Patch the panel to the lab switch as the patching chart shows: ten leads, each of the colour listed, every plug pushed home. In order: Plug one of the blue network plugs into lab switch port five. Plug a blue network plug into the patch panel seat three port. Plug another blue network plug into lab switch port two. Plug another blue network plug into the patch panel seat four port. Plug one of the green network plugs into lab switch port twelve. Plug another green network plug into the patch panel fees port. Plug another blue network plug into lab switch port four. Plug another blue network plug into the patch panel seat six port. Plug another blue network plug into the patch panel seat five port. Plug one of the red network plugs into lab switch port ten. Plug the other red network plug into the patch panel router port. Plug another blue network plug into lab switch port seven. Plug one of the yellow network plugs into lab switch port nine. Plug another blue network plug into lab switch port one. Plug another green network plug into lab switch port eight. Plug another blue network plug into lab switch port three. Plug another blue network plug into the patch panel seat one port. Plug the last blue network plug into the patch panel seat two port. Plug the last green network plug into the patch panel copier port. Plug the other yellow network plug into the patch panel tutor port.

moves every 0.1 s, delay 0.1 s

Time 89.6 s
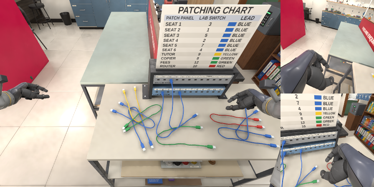C546 R596607338455585528552500585015t515525624i515568625m506543574r490540566l478539559e595622250 L390615359559571539556500417015t515474624i515432625m506456575r490460566l478461559e393607245 E500547

B499476500
B499470500
B499464500
B499459500
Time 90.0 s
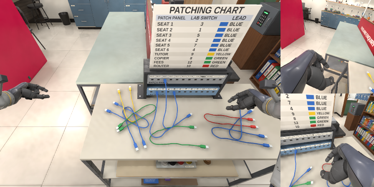C546 R596607338455585528553500585015t515525624i515568625m506543574r490540566l478539559e595622250 L391615359559571539556500417015t515474624i515432625m506456575r490460566l478461559e393607245 E500547

B499454499
B499449499
B499445500
B499441500
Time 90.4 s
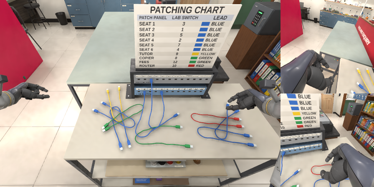C546 R596607338455585528553500585015t515525624i515568625m506543574r490540566l478539559e595622250 L391615359559571539556500417015t515474624i515432625m506456575r490460566l478461559e393607245 E500547

B498437500
B498434500
B498432499
B498431499
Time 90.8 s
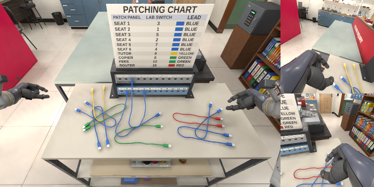C546 R595607338455585528553500585015t515525624i515568625m506543574r490540566l478539559e595622250 L390615359559571539556500417015t515474624i515432625m506456575r490460566l478461559e393607245 E500547

B498429500
B499428500
B499427499
B498428499
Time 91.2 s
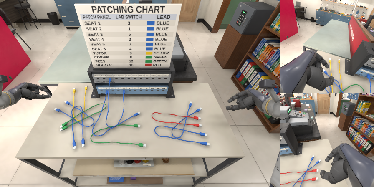C546 R595607338455585528552500585015t515525624i515568625m506543574r490540566l478539559e595622250 L390615359559571539556500417015t515474624i515432625m506456575r490460566l478461559e393607245 E500547

B498428500
B498430500
B498432500
B498434500
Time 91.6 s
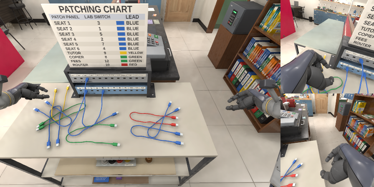C546 R595607338455585528552500585015t515525624i515568625m506543574r490540566l478539559e594622250 L390614359559571539556500417015t515474624i515432625m506456575r490460566l478461559e392607245 E500547

B499436500
B499440499
B499444499
B499448500
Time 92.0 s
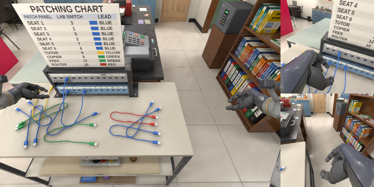C546 R595608338454585528552500585015t515525624i515568625m506543574r490540566l478539559e594622250 L390614359559571539556500417015t515474624i515432625m506456575r490460566l478461559e392607245 E500547

B499452500
B499458500
B499463500
B499468500
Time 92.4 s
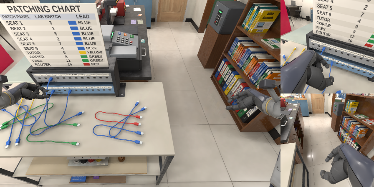C546 R595608338454584528552500585015t515525624i515568625m506543574r490540566l478539559e594622250 L390614359558571539556500417015t515474624i515432625m506456575r490460566l478461559e392607245 E500547

B499474500
B499481500
R498499499 B500486500
B500492500
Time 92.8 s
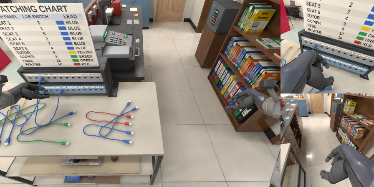C546 R595608338454584528552500585015t515525624i515568625m506543574r490540566l478539559e594622250 L390614359558571539556500417015t515474624i515432625m506456575r490460566l478461559e392607245 E500547

hold
hold
hold
hold
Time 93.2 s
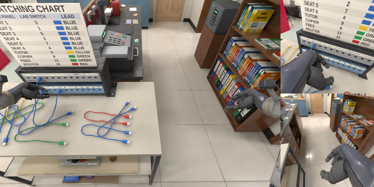C546 R595608338455585528552500585015t515525624i515568625m506543574r490540566l478539559e594623250 L390614359559571539556500417015t515474624i515432625m506456575r490460566l478461559e392607245 E500547

hold
hold
L501507499
L499518499
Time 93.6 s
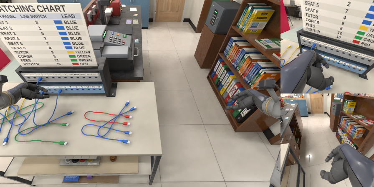C546 R595608338455585528552500585015t515525624i515568625m506543574r490540566l478539559e594623250 L390614359559571539556500417015t515474624i515432625m506456575r490460566l478461559e392607245 E500547

L498531500
L498542501
L498550502e514514500
L497553501e514513501
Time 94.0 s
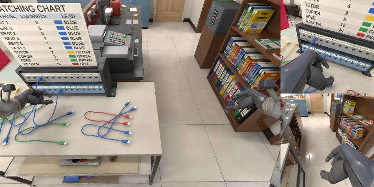C546 R595607338455585528552500585015t515525624i515568625m506543574r490540566l478539559e595623250 L390627360559571539556500417015t515474624i515432625m506456575r490460566l478461559e397612245 E500547

L497552499e515513502
L498548499500499500500e513511504
L498536499
L498523499
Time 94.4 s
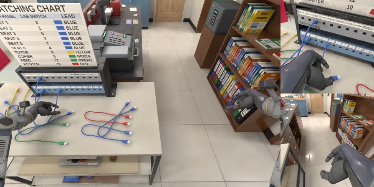C546 R595608338455585528552500585015t515525624i515568625m506543574r490540566l478539559e595622250 L388650360559570539556500417015t515474624i515432625m506456575r490460566l478461559e403617246 E500547

L498511499
hold
hold
hold
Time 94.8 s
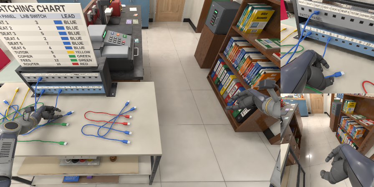C546 R595607338455585528552500585015t515525624i515568625m506543574r490540566l478539559e595622250 L388657360559571540556500417015t515474624i515432625m506456575r490460566l478461559e405618247 E500547

L505500501
L510503504t500499500
L515506507500501501500t500500501i500501500
L518508509t500499500i500499500
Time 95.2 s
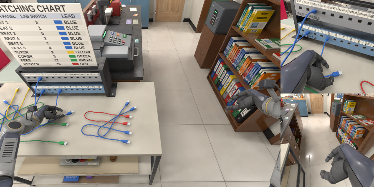C546 R595607338455585528552500585015t515525624i515568625m506543574r490540566l478539559e595622250 L390658361559571540556500417015t515474624i515432625m506456575r490460566l478461559e406619247 E500547

L515511508t500494499i500505499m500500499
L509512505t500494499i500503500
L504509502500500500500t500495500i500503500
L502506500i500502501
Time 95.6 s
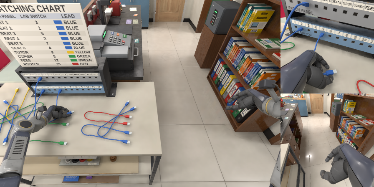C546 R595608338455585528552500585015t515525624i515568625m506543574r490540566l478539559e594622250 L396663365558571539555500417008t515469624i516435625m506457574r490460566l478461559e408620250 E500547

L501503500t500497500i500504500m500500501
Lt499496500i500504500
Li500506500
Lt498496500
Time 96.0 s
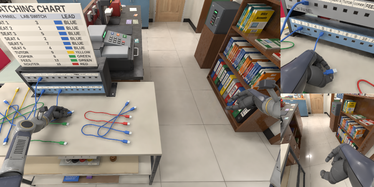C546 R595608339455585528552500585015t515525624i515568625m506543574r490540566l478539559e594623251 L396664365558571539556500417004t517466624i516438625m506457574r490460566l478461559e408620251 E500547

Lt499499499i500502499
Lt500486496i502513496m500500498r500500499
L502501499t501476491i504523491m500500497r500500497l501500497
L501499499t502469487i505529487m500500497
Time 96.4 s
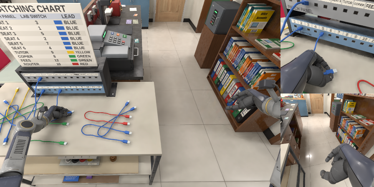C546 R595608339455585528552500585015t515525624i515568625m506543574r490540566l478539559e594623250 L396664365558571539556500417001t517465624i516441626m506456574r490460565l478461559e408620251 E500547

L501494499i504529486m500500497r500500497
L500490498t501478491i501522490m500500497r500500497l501499498e495496498
L500488498t501486495i501514495m500500497l501499498e494496497
L500488499m500500497r500500497l500500498
